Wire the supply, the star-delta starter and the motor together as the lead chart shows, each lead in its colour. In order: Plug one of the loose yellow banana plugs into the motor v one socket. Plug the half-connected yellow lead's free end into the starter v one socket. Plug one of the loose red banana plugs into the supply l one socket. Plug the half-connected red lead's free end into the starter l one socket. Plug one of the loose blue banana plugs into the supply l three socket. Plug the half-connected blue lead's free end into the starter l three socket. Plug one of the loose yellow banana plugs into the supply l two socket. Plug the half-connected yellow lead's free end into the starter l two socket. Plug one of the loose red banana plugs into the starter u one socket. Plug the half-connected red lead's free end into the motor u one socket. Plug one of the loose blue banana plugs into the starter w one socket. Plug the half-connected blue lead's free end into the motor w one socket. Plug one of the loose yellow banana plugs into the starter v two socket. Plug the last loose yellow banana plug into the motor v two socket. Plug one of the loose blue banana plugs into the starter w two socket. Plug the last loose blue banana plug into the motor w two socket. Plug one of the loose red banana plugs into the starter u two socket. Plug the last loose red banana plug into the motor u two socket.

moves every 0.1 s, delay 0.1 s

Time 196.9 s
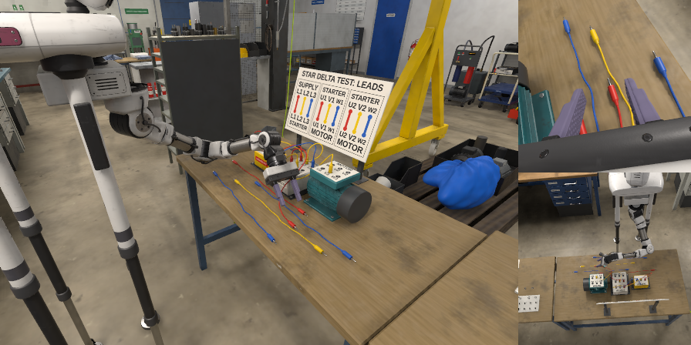C528 R526632440531569434409502459050e438623527

R502518496
R500513498
R500508499499500500500
hold
R500501501500500500500
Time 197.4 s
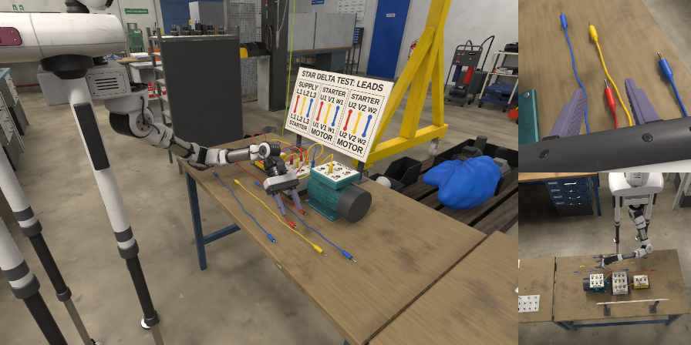C528 R527638439532566432410500457050e436627524

hold
hold
R500502500500499500473
R500505499500498500500
R500510499500497500500
R500513498500495500500
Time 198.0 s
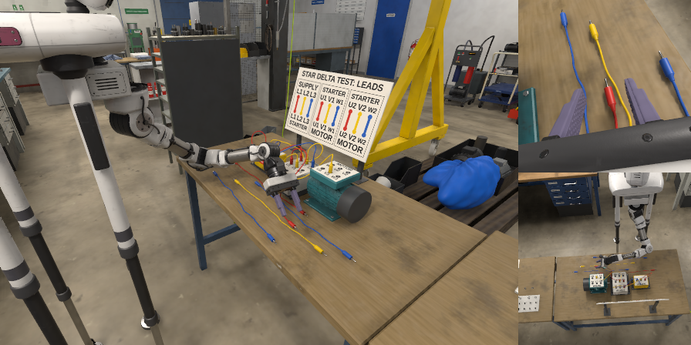C528 R527639439533567433410500456049e435628524

R499516499500495500500
R499516498500496500500
R500514498501497500500e495505498
R500511499e497502499
R500507500500499500500e498501500
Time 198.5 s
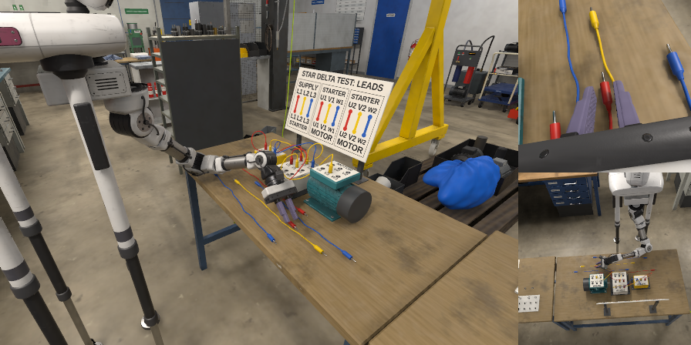C528 R527646438537567436414500450023e431632522

R500504500e498502499
Re500501499
hold
R500501500501500500477
hold
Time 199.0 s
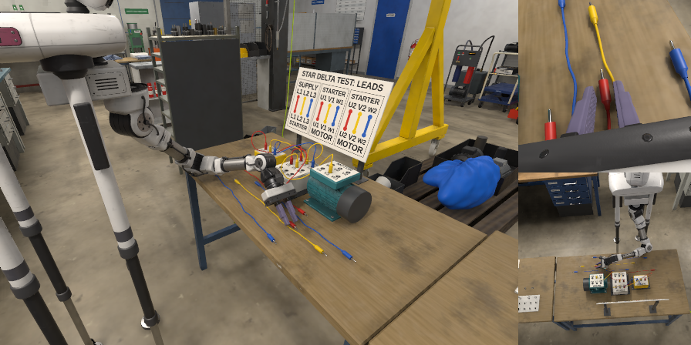C528 R527648438538567436414500449023e430632522

hold
hold
hold
R501501500500500500500
hold
